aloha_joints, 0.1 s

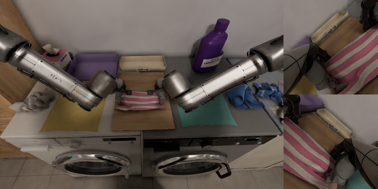R joints 89 49 -116 126 28 -63 117, 573 -88 23, 0 0 -100, 99 10 0, 48, tips 14 22 134, 25 84 135, 6 88 135, -11 88 131. L joints 96 49 -126 126 25 -57 124, 573 103 22, 0 0 -100, -99 10 0, 47, tips 14 -23 133, 24 -84 135, 6 -89 135, -11 -89 131. Torso joints 707. Base. Head 0 49. Camera 132 0 553, 66 0 -75, 0 -100 0
[1.681, 0.847, -2.190, 2.205, 0.436, -0.991, 2.163, 0.45, 0.014, -0.023, 0.133, 0.024, -0.084, 0.135, 0.006, -0.089, 0.135, -0.011, -0.089, 0.131, 1.562, 0.852, -2.019, 2.204, 0.491, -1.098, 2.038, 0.46, 0.014, 0.022, 0.134, 0.025, 0.084, 0.135, 0.006, 0.088, 0.135, -0.011, 0.088, 0.131, 0.707, 0.000, 0.000, 0.000, 0.000, 0.851]

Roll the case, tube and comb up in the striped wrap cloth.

[1.673, 0.846, -2.190, 2.209, 0.423, -1.001, 2.171, 0.24, 0.014, -0.037, 0.131, 0.024, -0.074, 0.133, 0.006, -0.079, 0.134, -0.011, -0.080, 0.131, 1.552, 0.853, -2.021, 2.208, 0.472, -1.107, 2.047, 0.26, 0.014, 0.035, 0.132, 0.025, 0.075, 0.134, 0.006, 0.080, 0.134, -0.011, 0.080, 0.131, 0.706, 0.000, 0.000, 0.000, 0.001, 0.852]
